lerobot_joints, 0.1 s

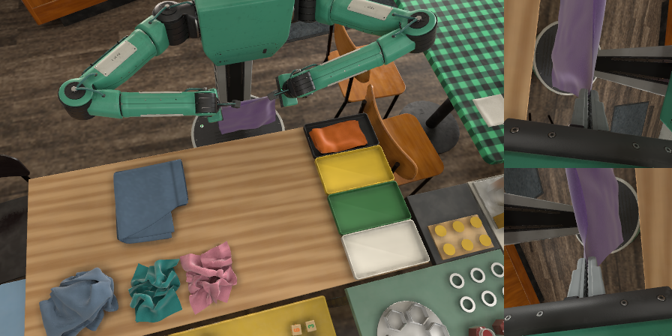R joints 92 54 -100 136 -64 73 -10, 297 -145 202, -46 26 -85, 88 0 -48, 3. L joints 112 36 -120 134 -54 53 -12, 294 75 207, -46 -26 -84, -88 1 48, 3. Torso joints 658. Base. Camera 1034 -239 1293, -39 13 -91, 25 97 3
{"right_j1.pos": 92.2, "right_j2.pos": 53.5, "right_j3.pos": -100.0, "right_j4.pos": 136.1, "right_j5.pos": -64.2, "right_j6.pos": 73.0, "right_j7.pos": -10.0, "right_grip.pos": 2, "left_j1.pos": 111.9, "left_j2.pos": 35.6, "left_j3.pos": -119.9, "left_j4.pos": 133.5, "left_j5.pos": -53.7, "left_j6.pos": 52.6, "left_j7.pos": -11.6, "left_grip.pos": 2, "t1.pos": 658.0, "forward.pos": 0.0, "left.pos": 0.0, "turn_left.pos": 0.0}

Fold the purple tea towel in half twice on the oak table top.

{"right_j1.pos": 89.0, "right_j2.pos": 52.8, "right_j3.pos": -101.6, "right_j4.pos": 133.9, "right_j5.pos": -65.5, "right_j6.pos": 72.5, "right_j7.pos": -11.8, "right_grip.pos": 3, "left_j1.pos": 108.3, "left_j2.pos": 34.7, "left_j3.pos": -121.6, "left_j4.pos": 131.9, "left_j5.pos": -55.3, "left_j6.pos": 51.7, "left_j7.pos": -12.7, "left_grip.pos": 3, "t1.pos": 657.5, "forward.pos": -0.1, "left.pos": 0.0, "turn_left.pos": 0.0}
